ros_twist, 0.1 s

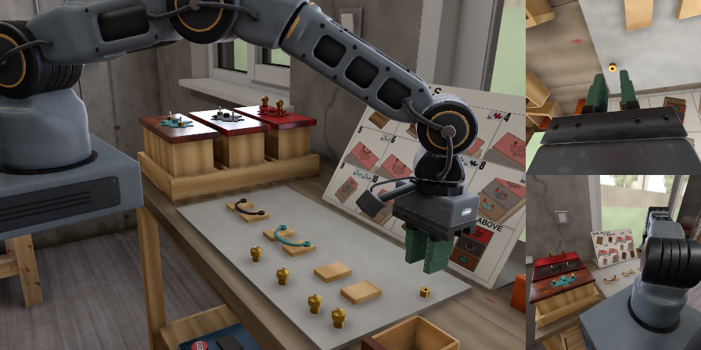R 432 -486 69, 0 1 -100, 12 99 0, 22. Base. Camera -81 -795 376, 56 76 -32, 80 -60 0

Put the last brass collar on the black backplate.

twist: {linear: {x: 0.001, y: -0.003, z: -0.018}, angular: {x: 0.00, y: 0.00, z: 0.00}}
gripper: {position: 0.022}
cmd_vel: {linear: {x: 0.000, y: 0.000}, angular: {z: 0.00}}
